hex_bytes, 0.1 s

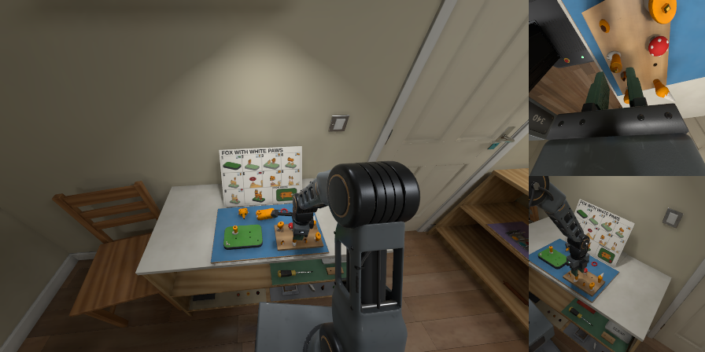R 136 659 397, 0 100 0, 8 0 100, 29. Base. Camera 761, 0 66 75, 100 0 0

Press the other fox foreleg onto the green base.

7F9800854800800800B07800800800
